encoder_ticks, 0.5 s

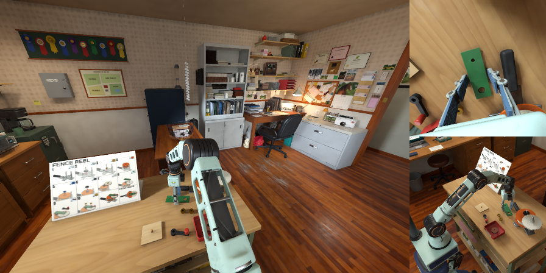R joints 7 53 12 74 -12 55 122, 639 -2 22, 0 0 -100, 91 -42 0, 56. Torso joints 330. Camera 5 98 682, 84 -37 -39, -40 -92 0
2133,2646,2190,2889,1908,2670,3441,56,330

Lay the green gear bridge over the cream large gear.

2133,2646,2190,2889,1908,2670,3441,34,330
